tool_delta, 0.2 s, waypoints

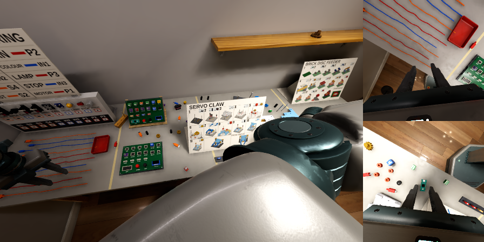R 516 637 289, 0 100 0, -89 0 -46, 38. L -544 571 112, 0 100 0, 66 0 75, 50. Base. Head -33 54. Camera 698, 0 81 59, 100 0 0

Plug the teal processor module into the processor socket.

R499500507500500499500 L500500500 B500500500
